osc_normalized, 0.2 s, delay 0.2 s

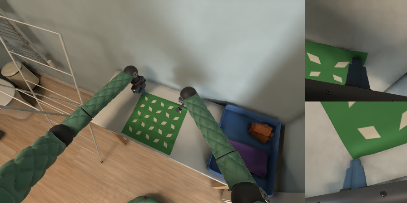R 867 20 15, 21 -4 -98, 15 99 -1, 0. L 843 333 16, 2 -29 -96, 100 7 0, 0. Base. Camera 368 -44 953, 41 27 -87, 43 -90 -8

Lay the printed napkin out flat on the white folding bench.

[0.006, -0.039, -0.001, 0.000, 0.000, 0.000, 1.00, 0.026, -0.037, 0.000, 0.000, 0.000, 0.000, 1.00, 0.000, 0.000, 0.000]
